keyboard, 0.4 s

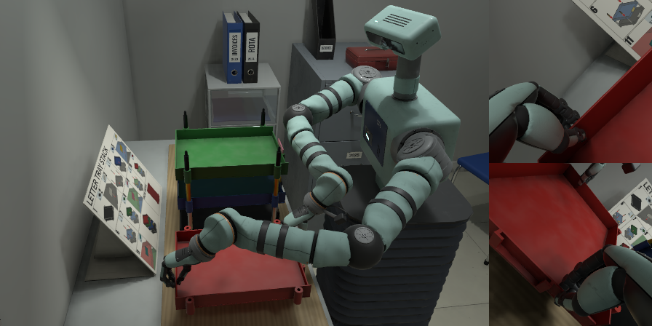R 149 778 850, 0 100 0, -99 0 -13, 0, tips 13 33 104, 18 43 105, 4 43 106. L -144 765 694, -11 99 -1, 99 11 13, 0, tips 14 -34 104, 19 -44 105, 3 -44 105. Base. Camera 888, 1 53 85, 100 -3 0

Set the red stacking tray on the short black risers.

R> a10 r74 w4 thumb 1 1 -1 L> a11 r73 w6 middle 1 1 -1
